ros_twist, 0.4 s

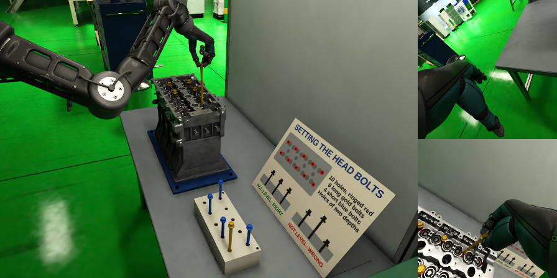R 543 -613 429, 4 2 -100, 64 -77 1, 5, tips 15 37 125, 24 56 126, 6 57 125, -10 43 56. L 576 -4 163, 0 0 -100, -100 0 0, 96, tips 15 12 123, 21 -106 124, 4 -106 125, -13 -107 122. Camera -445 -968 782, 80 26 -54, 31 -95 0

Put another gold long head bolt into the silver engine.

right_twist: {linear: {x: 0.000, y: 0.000, z: -0.027}, angular: {x: 0.00, y: 0.00, z: 0.00}}
right_gripper: {position: 0.000}
right_thumb: {thumb_x: 0.000, thumb_y: 0.000, thumb_z: 0.000}
right_index: {index_x: 0.000, index_y: 0.000, index_z: 0.000}
right_middle: {middle_x: 0.000, middle_y: 0.000, middle_z: 0.000}
right_ring: {ring_x: 0.000, ring_y: 0.000, ring_z: 0.000}
left_twist: {linear: {x: 0.000, y: 0.000, z: 0.000}, angular: {x: 0.00, y: 0.00, z: 0.00}}
left_gripper: {position: 0.096}
left_thumb: {thumb_x: 0.000, thumb_y: 0.000, thumb_z: 0.000}
left_index: {index_x: 0.000, index_y: 0.000, index_z: 0.000}
left_middle: {middle_x: 0.000, middle_y: 0.000, middle_z: 0.000}
left_ring: {ring_x: 0.000, ring_y: 0.000, ring_z: 0.000}
